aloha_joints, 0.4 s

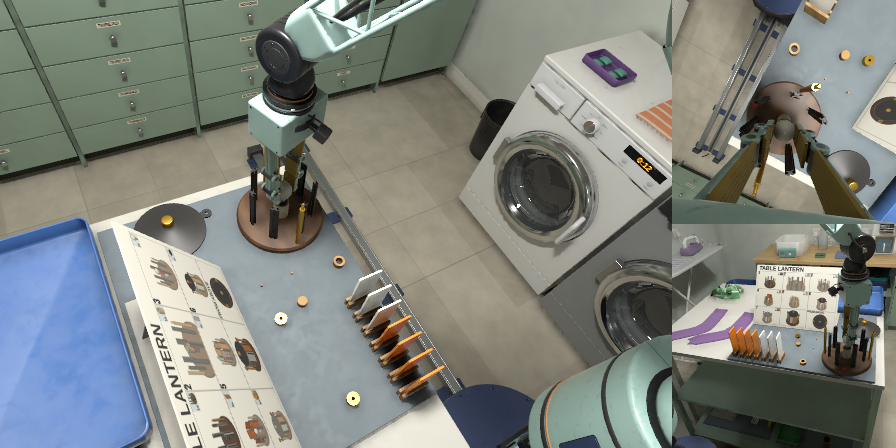R joints 62 46 91 0 42 6, 427 -753 944, 0 0 -100, 93 37 0, 39. Torso joints 155. Camera 712 -229 1686, -38 -43 -82, -87 48 15
[1.085, 0.808, 1.593, -0.002, 0.739, 0.112, 0.22, 0.155]

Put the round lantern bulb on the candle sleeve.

[1.085, 0.808, 1.593, -0.003, 0.741, 0.758, 0.20, 0.155]
